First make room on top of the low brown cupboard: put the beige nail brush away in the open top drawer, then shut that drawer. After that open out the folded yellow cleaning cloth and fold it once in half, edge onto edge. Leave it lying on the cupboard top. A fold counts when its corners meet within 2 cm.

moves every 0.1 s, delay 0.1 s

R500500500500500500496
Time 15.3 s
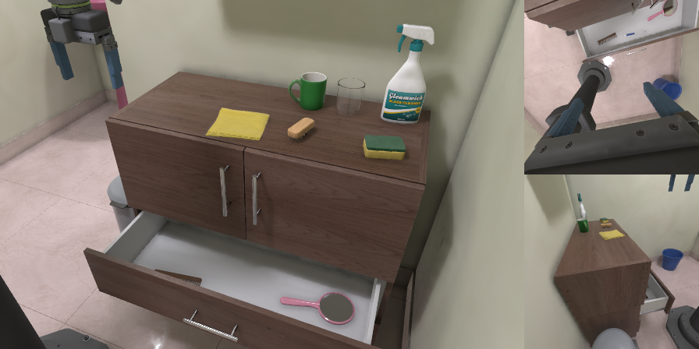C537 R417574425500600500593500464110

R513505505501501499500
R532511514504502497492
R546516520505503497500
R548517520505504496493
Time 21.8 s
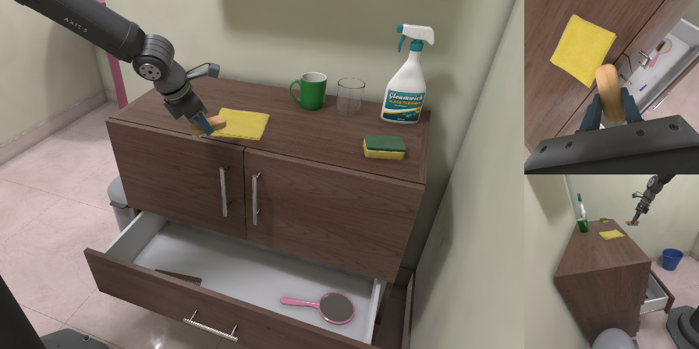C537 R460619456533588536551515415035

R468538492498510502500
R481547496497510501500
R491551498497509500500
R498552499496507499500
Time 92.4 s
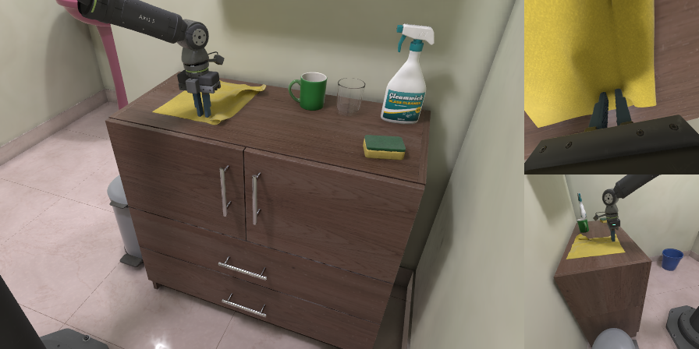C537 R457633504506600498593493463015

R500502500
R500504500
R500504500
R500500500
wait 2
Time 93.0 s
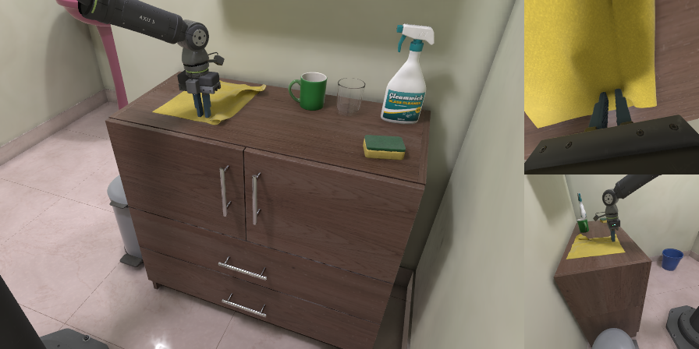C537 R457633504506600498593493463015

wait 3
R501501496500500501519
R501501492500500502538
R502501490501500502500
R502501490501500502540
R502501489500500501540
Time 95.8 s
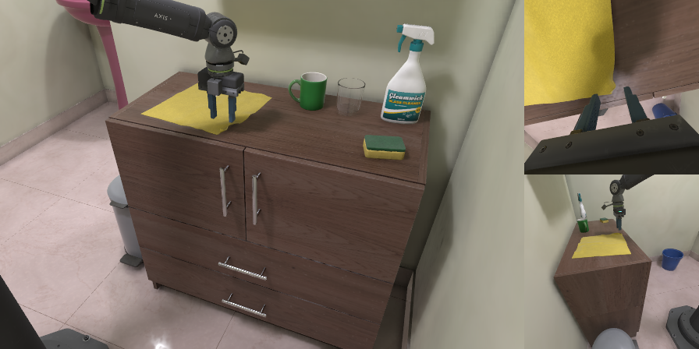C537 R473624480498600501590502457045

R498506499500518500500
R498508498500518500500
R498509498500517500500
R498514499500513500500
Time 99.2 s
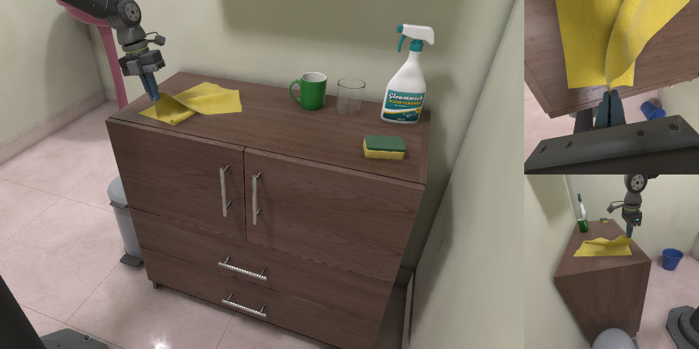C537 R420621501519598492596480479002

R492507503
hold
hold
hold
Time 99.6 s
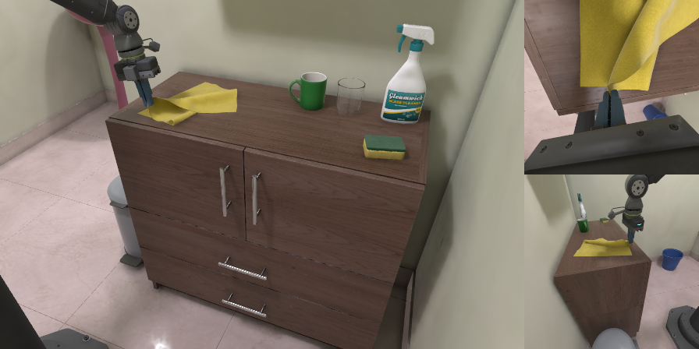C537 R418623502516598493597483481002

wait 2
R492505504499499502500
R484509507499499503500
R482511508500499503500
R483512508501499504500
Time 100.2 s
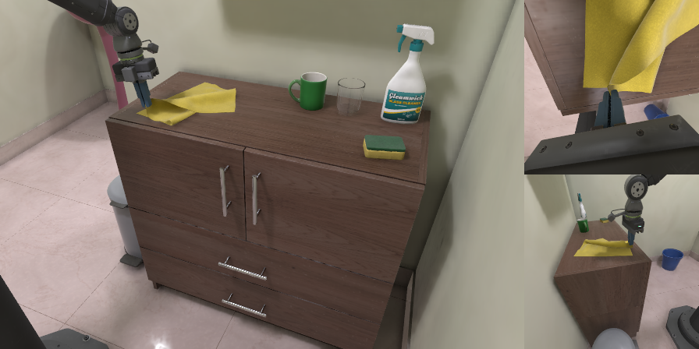C537 R414626504514599493597485482002

R486513508501500504500
R489512507501500503500
R493508504
hold
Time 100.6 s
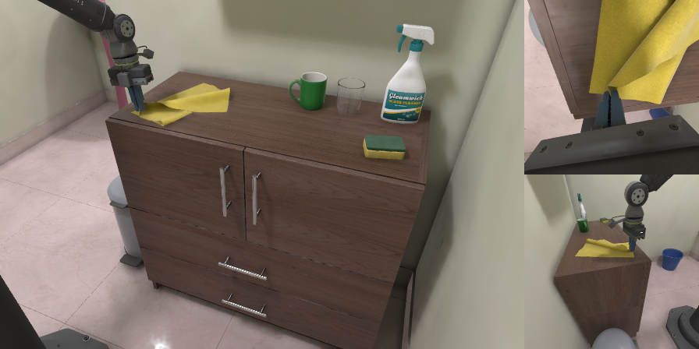C537 R408631507509599494598490482002

hold
hold
hold
hold
R507482496497502496500
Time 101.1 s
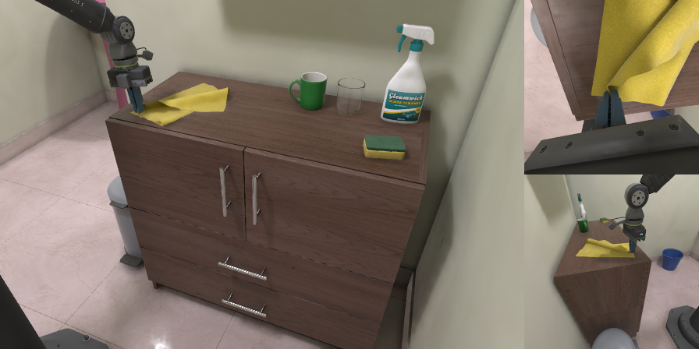C537 R408631507509599494598490482002

R514463493494503491500
R515455491493503489500
R513457492493503489500
R506466496493501489500
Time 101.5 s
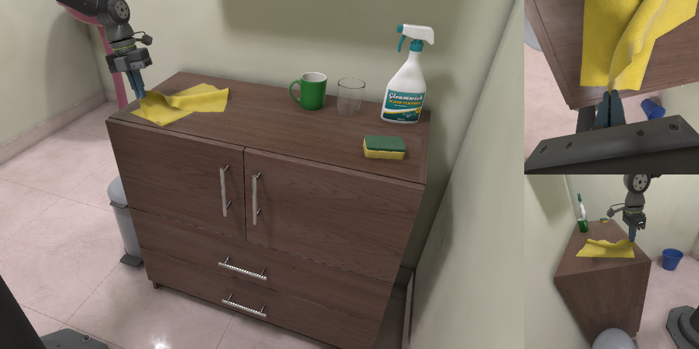C537 R414614504523596485594475479002

R497482503494500492500
R487506510498500498500
R481528514503500504500
R482538512506500509500
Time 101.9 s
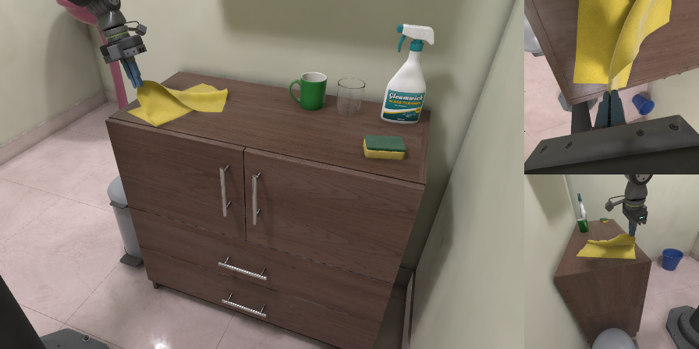C537 R409615507526595482593470480002

R486538509508500512500
R493533505509500512500
R497528502508500510500
R499516501505500506500
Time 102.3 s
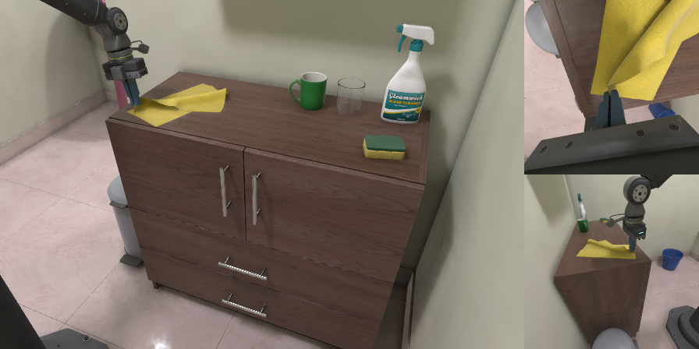C537 R406629510510599493597488477002

R500506501
hold
R500500500
R499500500500500500516
R499501500
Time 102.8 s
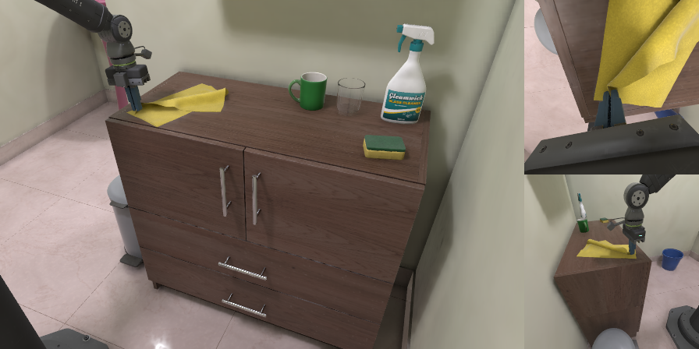C537 R406631510509599494597490477002

R499502500
R498501501
R495500502
R488497503
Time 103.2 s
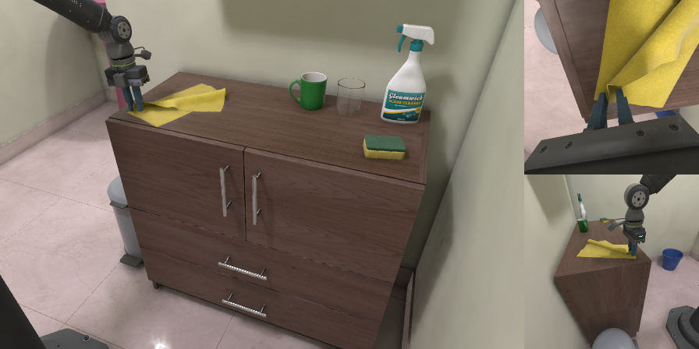C537 R405631510509599494597490477018

R482493504
R487480504
R499470503500502501507
R519469502502507503500
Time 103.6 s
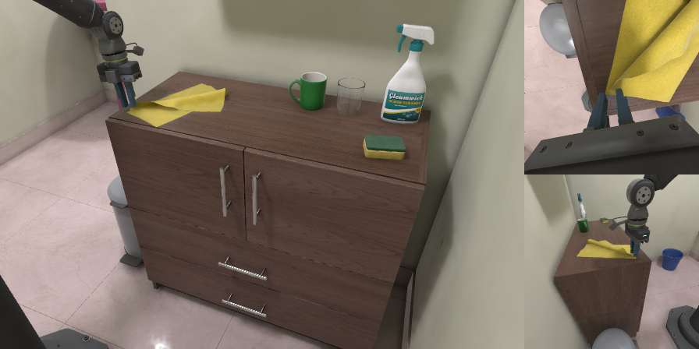C537 R399625512509599495597490477018

R537474501503511505514
R548482500504513505500
R551488501504514504517
R553496501502514503500
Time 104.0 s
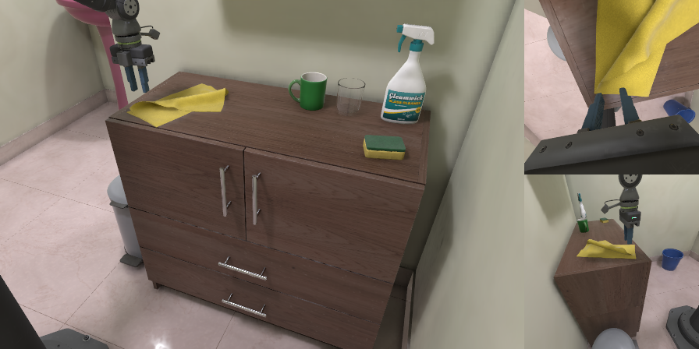C537 R415615512502600499592498461036

R553503501501513502500
R553510501501511501500
R552513501501510500505
R553514500501510500500
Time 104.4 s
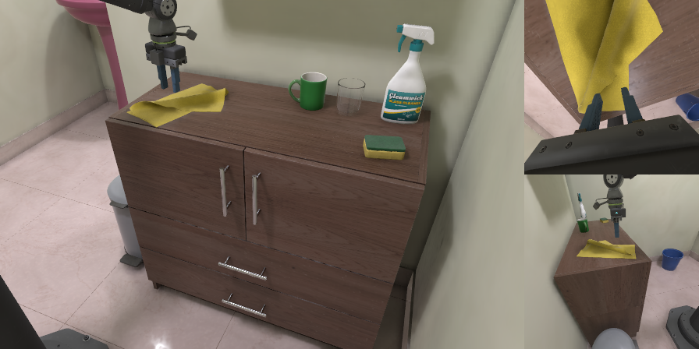C537 R438617513499600500584501445041

R552514500501510500503
R551514501500510500500
R548513501500510500500
R530508500
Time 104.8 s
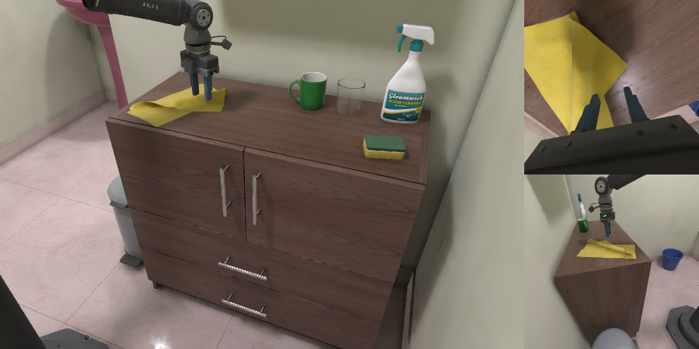C537 R460623513498600501574502433044

R510503500
hold
R500500500500501500500
hold
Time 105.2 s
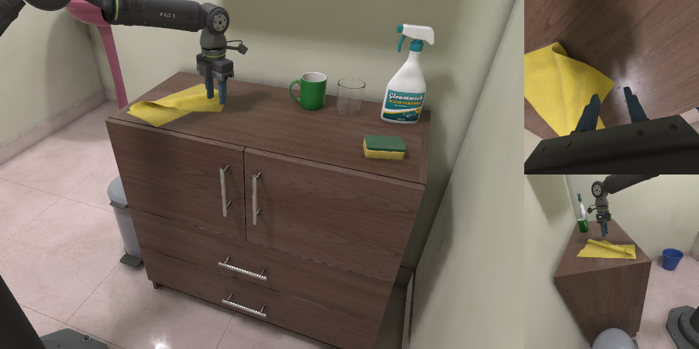C537 R466625513498600501572502431044

hold
R500510503
R500520505501500499500
R500522504
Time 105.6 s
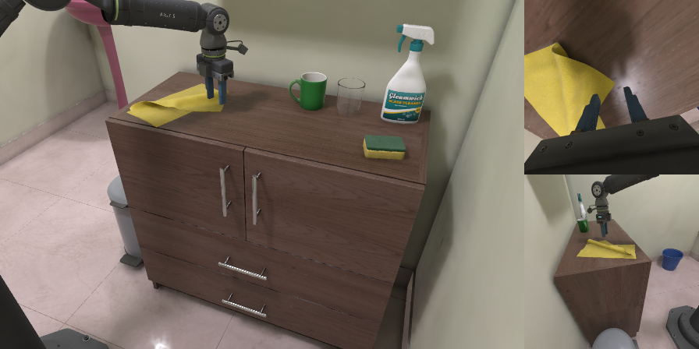C537 R466627514498600501571502430044

R500515501
R500509501
hold
hold
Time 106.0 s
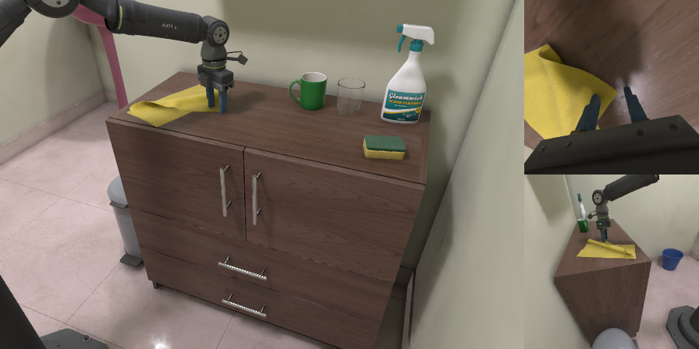C537 R466633514499600502571502430044

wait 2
R500501499
R500502499
R500503500
R500502501500500500493
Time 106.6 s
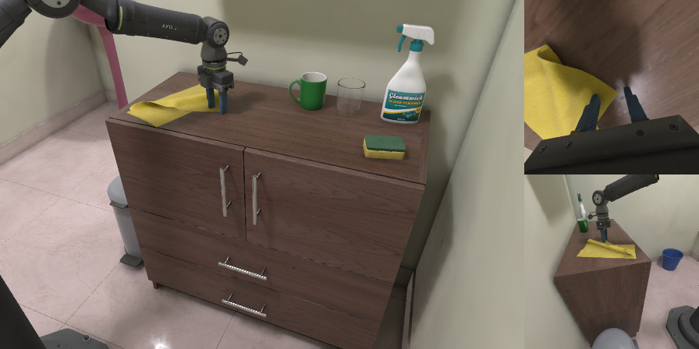C537 R466633514499600502571502430044

R500502500
hold
hold
hold
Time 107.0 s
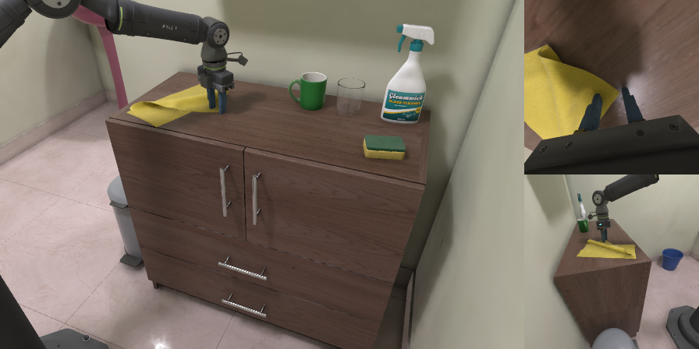C537 R466633514499600502571503430037

hold
R500502500500500500492
hold
hold
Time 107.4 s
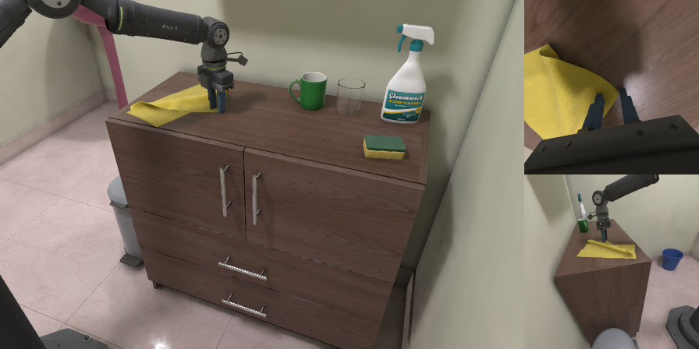C537 R466633514498600503571503430029

hold
R500503500499500500490
R500503500499500500490
hold
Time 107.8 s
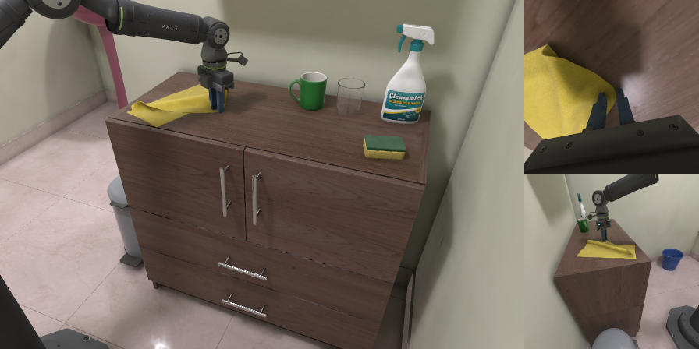C537 R466633514498600502571503430020

R500503499
R500502499500500500490
R500502500500500500490
R500503500500500500490
hold
R500502499500500500491
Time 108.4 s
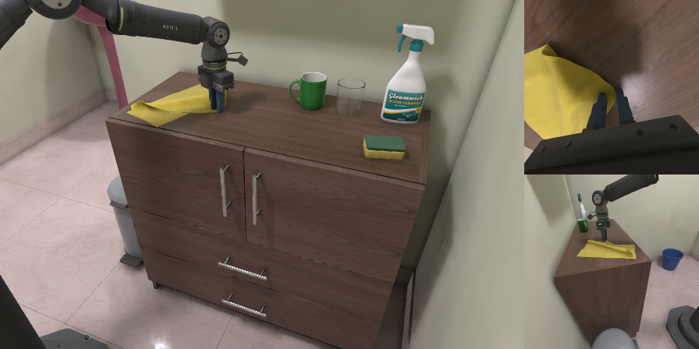C537 R465633514498600502571503430010

R500503499500500500495
R500503500500500500495
R500502500
hold
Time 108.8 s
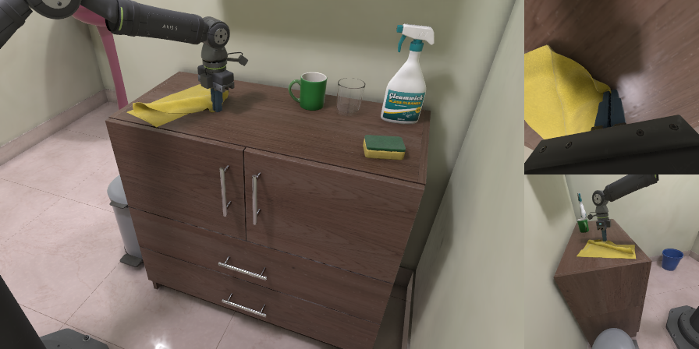C537 R466633514498600502572503430002

R500503500
hold
hold
hold
R500502500
hold
hold
R500503500
hold
hold
R500502500
hold
hold
R500503500
hold
hold
R500502500
hold
hold
R500503500
hold
hold
R500502500
hold
hold
hold
R500503500
hold
hold
R500502500
hold
hold
R500503500
hold
hold
R500502500
hold
hold
R500503500
hold
hold
R500502500
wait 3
R500502500500500499497
hold
R500502500500500500500
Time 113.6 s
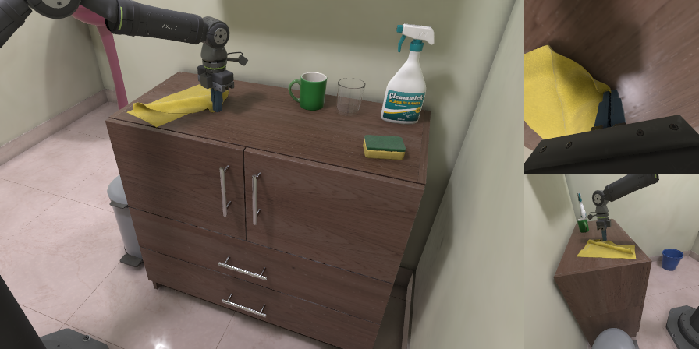C537 R466633514499600502572502430002

hold
hold
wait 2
R498489504493502497500
R496477508486504494500
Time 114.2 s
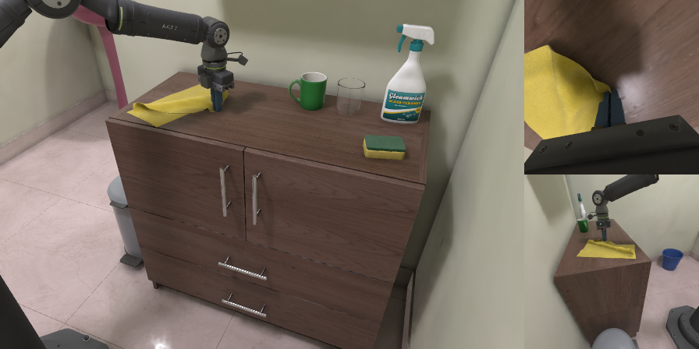C537 R466633514499600501571502430002

R494469513484505491500
R493467516485506490500
R490466523489508489500
R488469529493510488500
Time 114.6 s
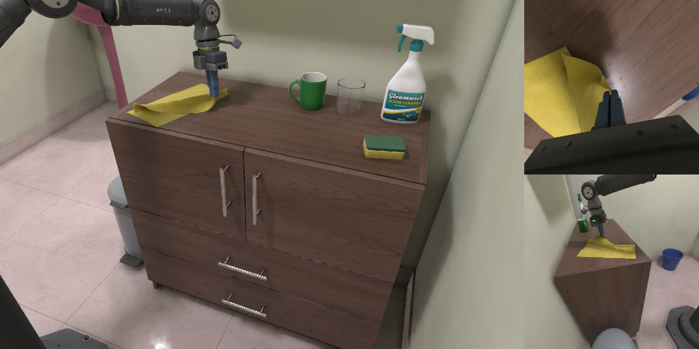C537 R463620520511597479564477427002

R486475534499511488500
R485484535505512489500
R485493537510512491500
R485502536512511494500
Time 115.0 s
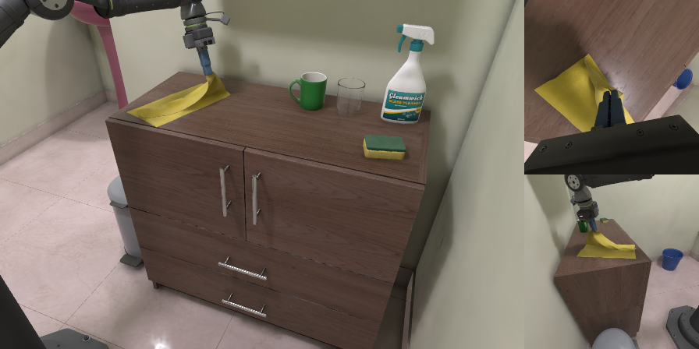C537 R457610535523595478545469416002

R486510533514511498500
R486517533515511500500
R487527532515511502500
R487532531514510503500
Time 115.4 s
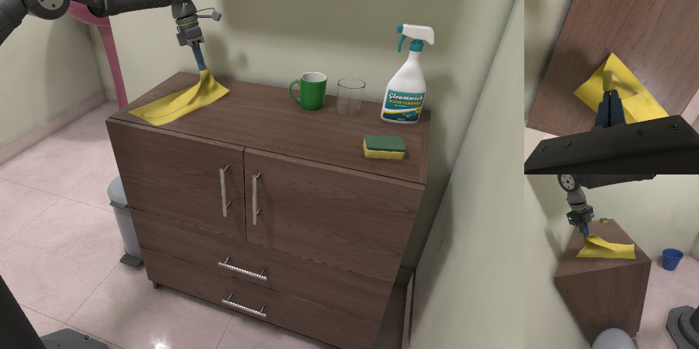C537 R451616549523597493530486406002

R492521519509506503500
R498507507504502501500
hold
R500500500
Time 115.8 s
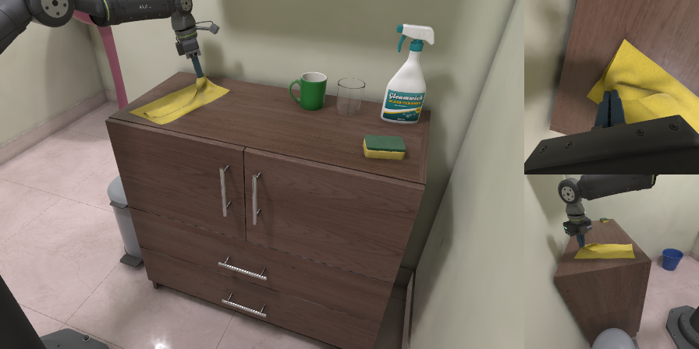C537 R448623556521598502523497403002

hold
hold
hold
R495503509503502501500
R490506518507505501500
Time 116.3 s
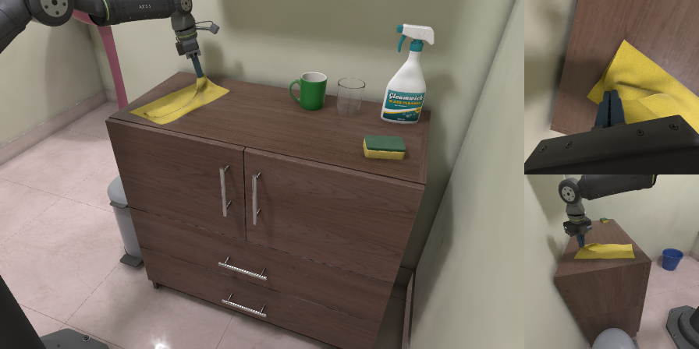C537 R448623556521598502522497403002

R489509520508505501500
R492510516507503502500
R494515513505502503500
R497516509504501502500
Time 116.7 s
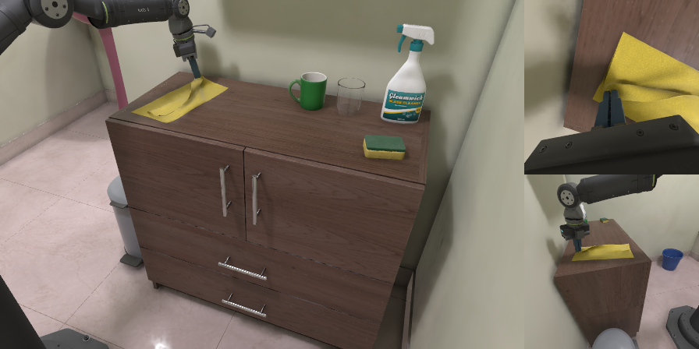C537 R444627564518598511516508402002

R499511504
R500503501
hold
hold
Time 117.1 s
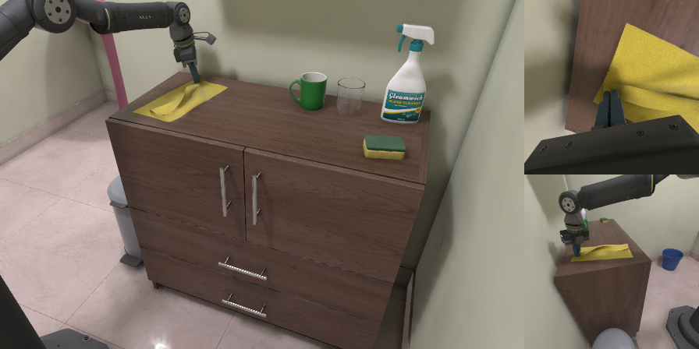C537 R443631566517598513516510402002

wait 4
R500501500500500501516
R500502501
R500502502501500500500
R498500504
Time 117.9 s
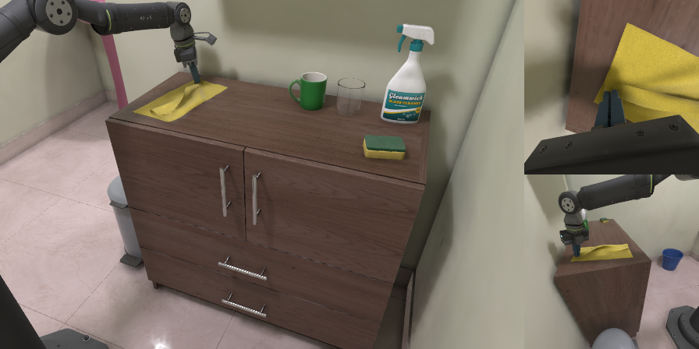C537 R443631566517598514516511402006

R495496511503500499500
R493492516505499498500
R495480507503497498500
R499471493499495500500
